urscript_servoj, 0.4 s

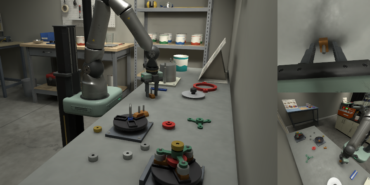R joints 11 9 20 137 -5 34 -123, 364 44 871, 0 0 -100, 69 72 0, 42. Torso joints 449. Base. Camera 697 -1136 1271, -31 90 -30, 94 33 0
servoj([0.1940, 0.1532, 0.3471, 2.3992, -0.0917, 0.5959, -2.1494])
rq_move(157)
set_torso([0.449])
set_base([0.000, 0.000, 0.0000])

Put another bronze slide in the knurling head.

servoj([0.1944, 0.1528, 0.3471, 2.3996, -0.0913, 0.5961, -2.1504])
rq_move(254)
